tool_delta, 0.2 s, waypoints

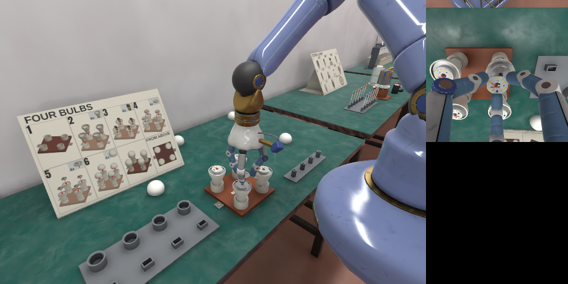R 79 369 513, 1 100 0, -98 1 -22, 30, tips 0 -22 146, 20 12 147, -21 12 146. Base. Camera 491, -1 47 88, 100 2 0

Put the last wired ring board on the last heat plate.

R502506503499500500497t500501500i499499500m502500500 B500500500
